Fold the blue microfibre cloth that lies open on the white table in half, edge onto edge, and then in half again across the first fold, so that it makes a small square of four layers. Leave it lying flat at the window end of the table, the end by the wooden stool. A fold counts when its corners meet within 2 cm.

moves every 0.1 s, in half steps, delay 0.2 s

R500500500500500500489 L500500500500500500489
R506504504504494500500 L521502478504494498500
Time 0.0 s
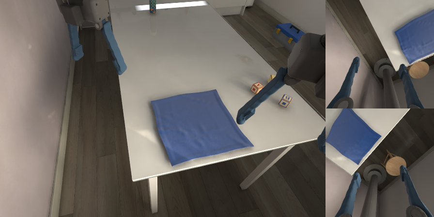C549 R554572297500600500591500459124e593522225 L459577352500600500591500459124e384528319

R515510509511484500477 L553506446510484498477
R524518514515474500500 L580512419514474498500
R527524516517470499473 L593516408517468499480e554494509
R527530521519468498500 L595520408519466498500e569494509
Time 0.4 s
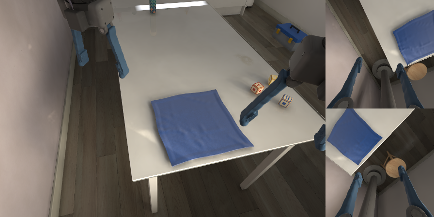C549 R556573298500600504594501465104e593523224 L464578347501600503594501465101e385528319

R526534524519466498487 L596524407519466498487e582494507
R527538527522466499500 L597530409520466496500e594492504
R526544530522466499486 L596536411520466496486e605494499
R528552534522466499500 L596544416520466496500e615496493
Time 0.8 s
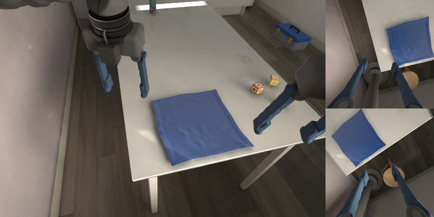C549 R560578302498599514599504484076e595532219 L481581331499599515599503485076e396527320

R529562540522464499488 L596552420520464496488e624500484
R531574545522466499500 L593566428520464496500e627512474
R530588552522466499493 L586578438518466496493e623526467
R530600559519470498500 L573590448516472497500e606542462
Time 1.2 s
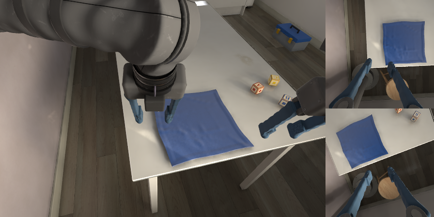C549 R565587308494597525600505507051e594543215 L498590316496596527600502507051e416526320

R530610563517476499500 L557600461514478496500e583556461
R527614565513486499500 L537606484510484498500e549568467
R518612564508492499500 L516606506e518576477
R505602561 L499598527
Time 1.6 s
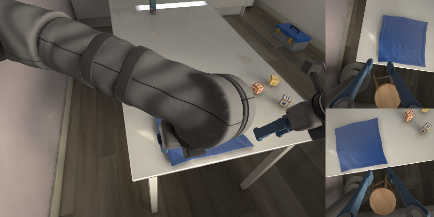C549 R571605319488594534597503524044e590555215 L510606308492593535597499524044e437531313

R493586553 L487584541
R488558538 L487560539
R490530522 L490532526
R495510509
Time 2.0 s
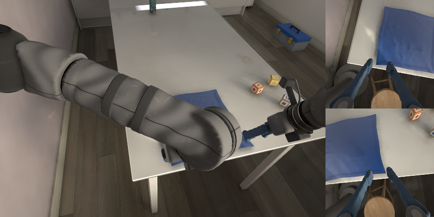C549 R572622329488593535596503527044e581563222 L511622312491593536596499527044e439543310

hold
hold
R502502499 L500502500
R507518501 L506518499
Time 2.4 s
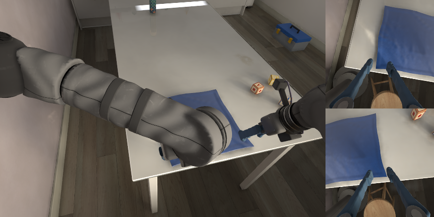C549 R571625331488593536596502527044e579564224 L510625314491593536597499526044e436546310

R512536503 L511536500500498500500
R512548503 L511548500
R509550500 L506550499
R504544500 L502544499
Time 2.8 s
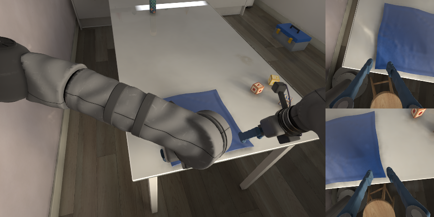C549 R572628331488593535596502527044e578565224 L511628314491593536596499527044e437548309

R500536500 L500536500
R500522500 L500522500
hold
hold
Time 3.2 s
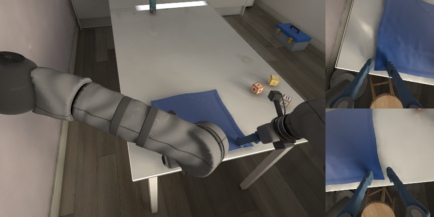C549 R573635331488593536596502527044e576568225 L512635314491593537596499527044e439553306

hold
R497508497499500498493 L503508501500500500493
R491506495499500498489 L507506501498500501489
R489506496 L510506502
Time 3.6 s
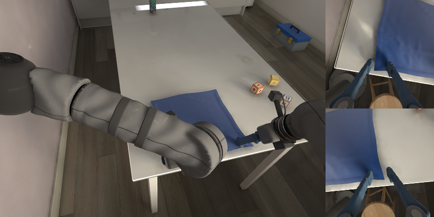C549 R573635331488593536596502527044e576568225 L512635314492593537596498527044e438553306

R489506496500500500485 L510504502499500503485
R489506496 L509504500
R492506497499500498495 L507504501501500502495
R492506497 L505504502
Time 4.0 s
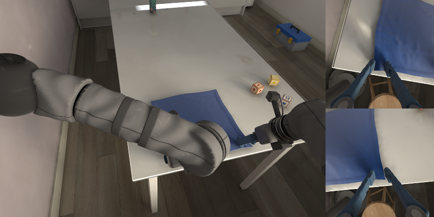C549 R571635331488593536596502527029e576568224 L514635315492593537596498527029e439553306

R495504498499500498494 L505504502500500500494
R494504496 L504504500
R497504497500500500493 L504504500498500501493
R494504496 L504504500
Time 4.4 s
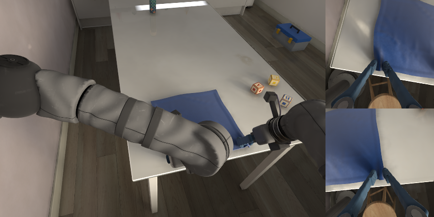C549 R570635330488593536596502527019e576569224 L515636315492593537596498527019e441553305

R495502498500500500494 L507502501500500500494
R492502497500500500494 L510502502500500500494
R489502496 L510502502
hold
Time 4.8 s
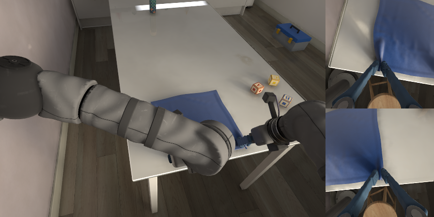C549 R569636330488593536596502527008e576569223 L516636315492593537596498527005e441553304

R496500500 L503498501
R500488500 L501488502500500500490
R500474500 L501472502
R500458500 L498458501
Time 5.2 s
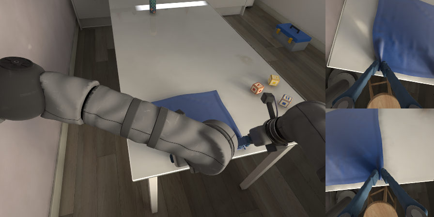C549 R568635329488593536596502527008e576569223 L517636315492593536596498527004e443554304

R500454500 L499452498
R500464500 L500464500
hold
L500496500501500502500
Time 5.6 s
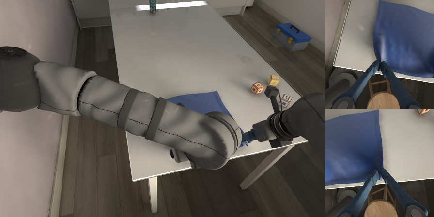C549 R567629329488593536596502527008e578567222 L517629315492593537596498527004e442550306

hold
hold
hold
hold
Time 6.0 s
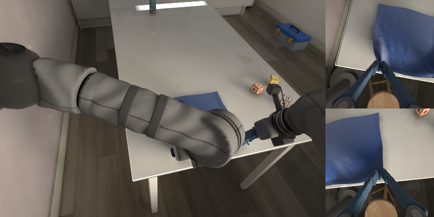C549 R568627329488593536596502527008e579567222 L517628315492593537596498527004e442549306

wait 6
R488468488493510499500 L485468506493510499500
R478436475486520498500 L471436513486522498500
R468410466481528496500 L458410519481528496500
R464406463479530496500 L457408517477530497500
R461408462479530498500 L456408515478530499500
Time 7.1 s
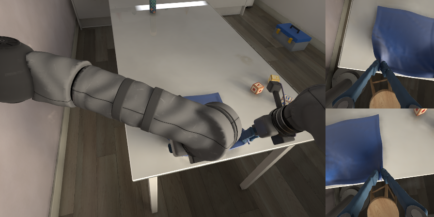C549 R566623328490594533598502522008e580565223 L515623316494594534598498521004e438546309

R459406461478528499500 L456408513478530501500
R454406461478528501500 L455406511481528502500
R450404461478526501500 L454406510481528502500
R446404463477524502500 L453406508479526503500
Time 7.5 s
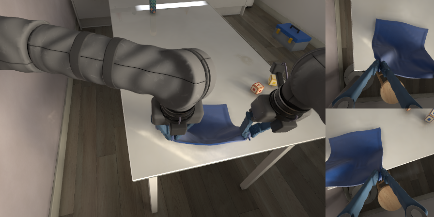C549 R559607321497597524600502504007e583556226 L507607319502597523600498504004e424538316

R443404464477522503500 L450406505477524503500
R441408465477520503500 L446410502478520505500e452450510
R439412466477516503500 L444414497478518505500e455452507
R439418470476512504500 L442422493478512505500e457452506
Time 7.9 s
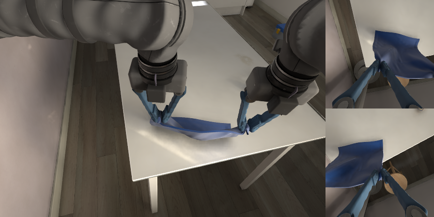C549 R550590314500599512599502488007e584543232 L499590320504599511599498488004e413529320

R441430480476508506500 L445430494478508505500e460454503
R459462505480504504500 L461464511483504505500
R479498531 L482500534
R500530559 L501532561
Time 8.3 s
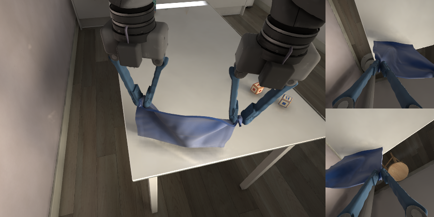C549 R540576309498600499598502480007e582528239 L489576319502600498598498480004e405520321

R512544576500500500500 L512546576
R517552589504500500500 L517552589505500498500
R521556596510500498500 L521556596512500497500
R523556601516500497500e440550538 L521556602518500496500e530550493
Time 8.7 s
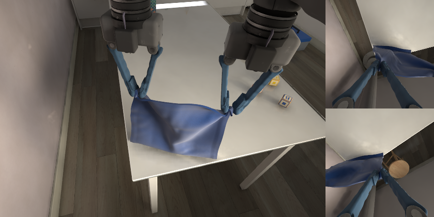C549 R538578317497600493598502479007e575527247 L487578328500600492598499479004e405522321

R521556602522500495500 L523556601520500496500
R522556600524500494500 L520556600524500494500
R523556595525500493500 L521556596526500495500
R521552587525500493500 L519552588526500495500
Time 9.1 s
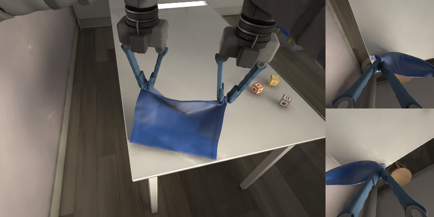C549 R542589337498600501598502479007e561536256 L491589347502600500598498479004e412532319

R518548575525500493500 L518546575524500494500
R512532552 L511530550517500495500
R505516526512500497500 L506516524512500497500
R504502509
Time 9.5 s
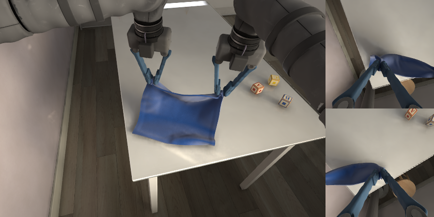C549 R545597350500599512598502479007e555539259 L494597361504599512598499479004e416537318

hold
hold
R500500500502500499500
L500500500
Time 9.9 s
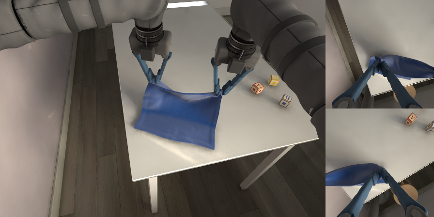C549 R545599353502599517598502479007e554540259 L495599364505598517598499479004e416538318

hold
hold
hold
hold
hold
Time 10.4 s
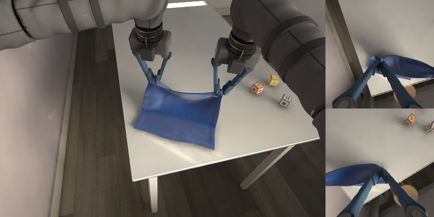C549 R545599353502598518598502479007e555540259 L495599364505598517598498479004e416538318

R494520505506508499500 L499520518505508498500
R489542509512514497500 L498542534512514497500
R489566505512514497500 L493564529512514497500
R491572495508508499500 L494572511510510498500
R492572477506504499500 L495572483507504497500
R492568462 L493568464505502498500
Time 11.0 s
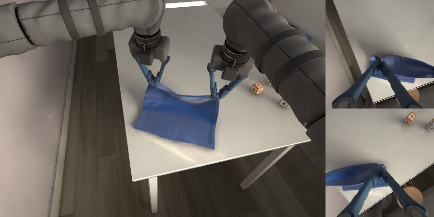C549 R544605354505597522596501473007e555545257 L494605368507598521596498474004e415542317

R490560448506500499500 L490558448505500498500
R488550439506500499500 L488550439505500498500
R487544436 L489544437
R486538438 L486540438
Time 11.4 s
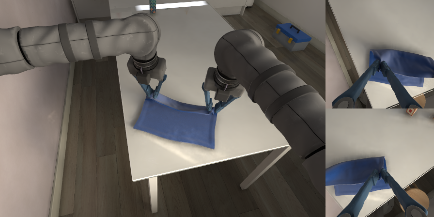C549 R543617348506597525596502472007e560553251 L493617363509597525596498472004e410549315

R485536446 L485536446
R485534452 L485534452
R487530460e517514475 L488528459
R490526467 L490526467
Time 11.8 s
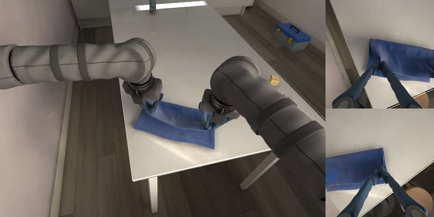C549 R540624338506596527596502472007e567560242 L491624352510596526596498472004e404554314

R494514481 L493516479
R498508490500500500540 L496508491500502500540
R501502497500500500540 L499502498500502500540
R499500498500500500540 L500500500500500500540
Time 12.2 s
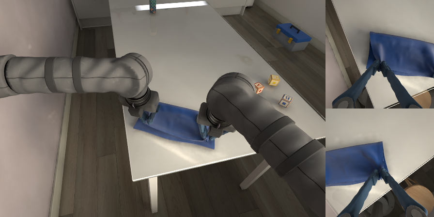C549 R538629331506596527596502472007e569563238 L489629346510596526596498472004e401557312

R500500500500500500540 L500500500500500500540
R500500500500500500540 L500500500500500500540
R500500500500500500540 L500500500500500500540
R500500500500500500523 L500500500500500500540
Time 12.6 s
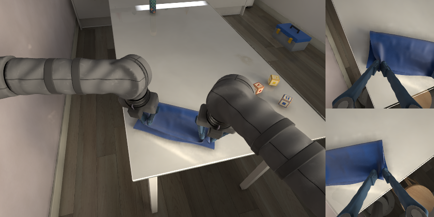C549 R538629331506596527596502472029e569563237 L489629346510596526596498472004e401557312

L500500500500500500540
L500500500500500500527
hold
R500496500 L500494500
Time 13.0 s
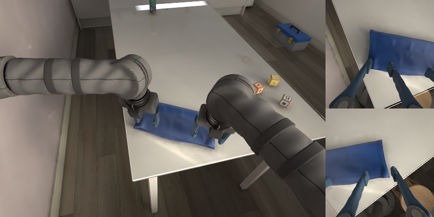C549 R538629331506596527596502472070e569563237 L489629346510596526596498472058e401557312

R500476500 L500464500
R496452502500500500497 L497432503
R483444510499500498500 L484410514
R468448521498500496494 L464412527499500503495
